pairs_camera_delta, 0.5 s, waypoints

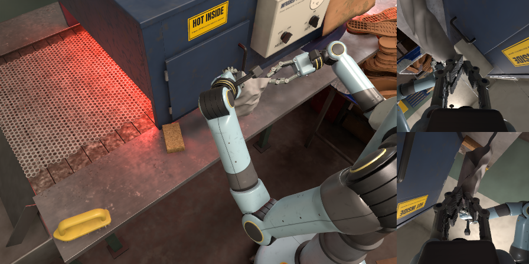R 232 -175 1040, -93 37 0, 37 93 -7, 3. L 108 -170 929, 29 -45 85, -52 -82 -25, 1. Camera 934, 0 -59 -81

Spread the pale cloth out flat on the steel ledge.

R: position x=+10 y=-12 z=+1 rotation rx=+12.3 ry=+3.2 rz=+1.5 grip=+3 | L: position x=-1 y=+20 z=+14 rotation rx=-2.2 ry=+6.4 rz=-18.0 grip=-1
